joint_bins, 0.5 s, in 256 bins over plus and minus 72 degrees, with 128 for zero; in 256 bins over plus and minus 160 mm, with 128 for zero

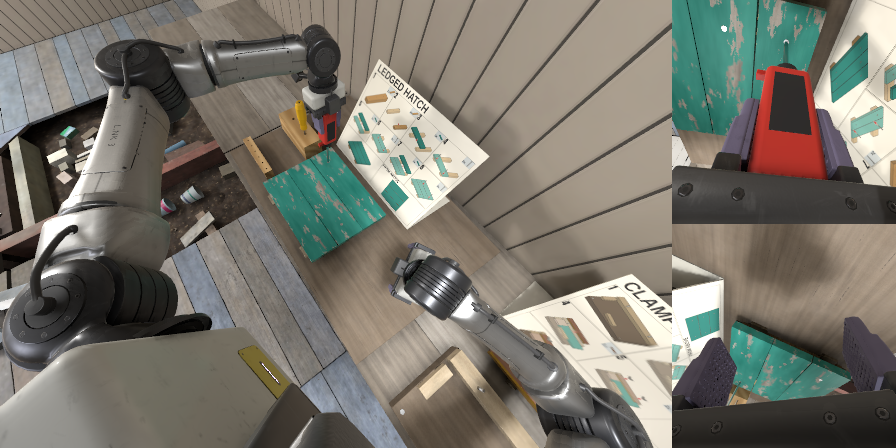R joints 58 25 -75 129 50 -99 -12, 385 -20 192, 28 17 -94, -92 -22 -32, 94. L joints 89 57 -94 86 97 -84 104, 561 384 239, -4 -11 -99, 97 -26 -1, 42. Torso joints 345. Base. Head 41 68. Camera 204 39 709, 29 25 -93, 66 -75 0

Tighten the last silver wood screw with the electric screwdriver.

128 128 128 128 128 128 128 255 128 128 128 128 128 128 128 83 128 128 128 128 128 128
